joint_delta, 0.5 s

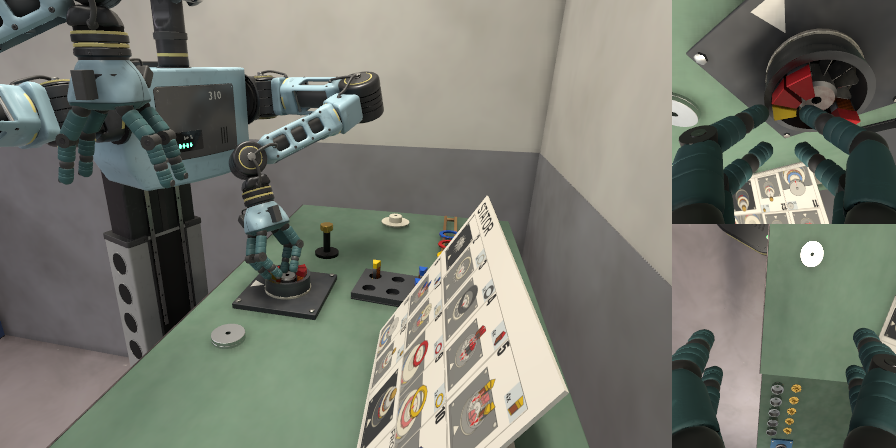R joints 108 78 -74 123 113 -115 23, 341 -305 321, 0 0 -100, 88 47 0, 112, tips 19 -66 131, 19 66 131, -19 66 131, -19 -66 131. L joints 95 11 -112 125 57 -77 19, 345 -27 70, 40 -8 -91, 20 98 0, 24, tips 19 20 131, 19 -20 131, -19 -18 130, -19 18 130. Torso joints 730. Base. Camera 867 -594 451, -53 77 -35, 82 57 0

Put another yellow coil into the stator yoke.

R502498501497501498500500t500500500i500500500m500500500r500500500 L519503555468607387687504t500501500i500498500m500496501r500503501 T498 B500500500
